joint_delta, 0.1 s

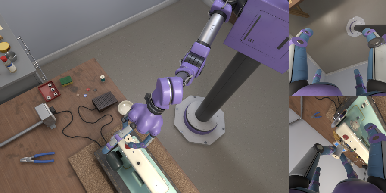R joints 61 -4 69 26 -119 -34, 852 -272 385, 54 -19 -82, 33 95 0, 19, tips 0 -19 178, 116 0 177, 0 19 179, -117 0 177. L joints 24 146 122 -64 105 -105, 329 364 560, 0 0 -100, 0 -100 0, 195, tips 0 110 179, 110 0 179, 0 -110 179, -110 0 179. Camera 1045 -140 1174, -43 -21 -88, -55 83 7

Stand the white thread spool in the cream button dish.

R506501496502497501485t500507496i500500500m500488494r500500500
